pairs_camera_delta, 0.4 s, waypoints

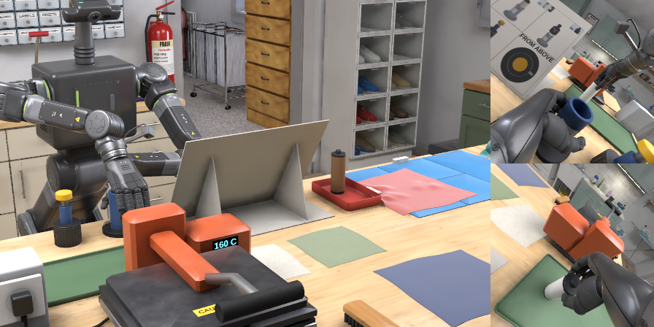R -249 123 1513, 0 95 31, 59 25 -77, 34, tips 15 22 124, 21 72 126, 4 70 125, -12 66 121, -28 68 109. L -328 112 1710, -31 55 -77, -94 -9 32, 60, tips 15 -10 125, 21 -86 126, 4 -82 126, -12 -82 121, -27 -90 109. Base. Camera 1539, 0 -95 -31

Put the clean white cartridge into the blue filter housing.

R: position x=+0 y=-1 z=+0 grip=-15 thumb thumb_x=+2 thumb_y=+22 thumb_z=-6 index index_x=-1 index_y=-15 index_z=-4 middle middle_x=+0 middle_y=-8 middle_z=-3 ring ring_x=+0 ring_y=+0 ring_z=+0 little little_x=+0 little_y=+0 little_z=+0 | L: position x=-1 y=+0 z=+0 grip=-11 thumb thumb_x=+0 thumb_y=-6 thumb_z=+0 index index_x=+0 index_y=+6 index_z=+0 middle middle_x=+0 middle_y=+3 middle_z=+0 ring ring_x=+0 ring_y=-2 ring_z=+0 little little_x=+0 little_y=-1 little_z=+0 | base forward=+0 left=+0 turn_left=+0.0
